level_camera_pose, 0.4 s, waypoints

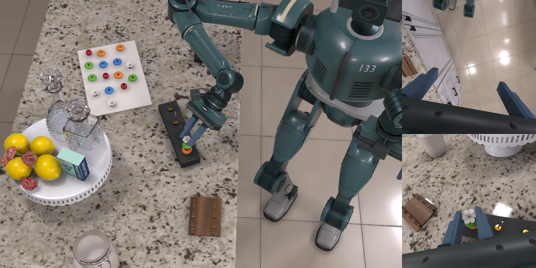R -34 1426 960, -57 66 -49, -65 0 76, 24. L 411 1173 726, 0 100 0, 84 0 -54, 110. Base. Camera 1526, 0 83 56, 100 0 0
R492856490443566451435500576024 L603793432500600500584500446110 B500500500

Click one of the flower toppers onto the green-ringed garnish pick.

R492854490444567452435500576013 L602793431
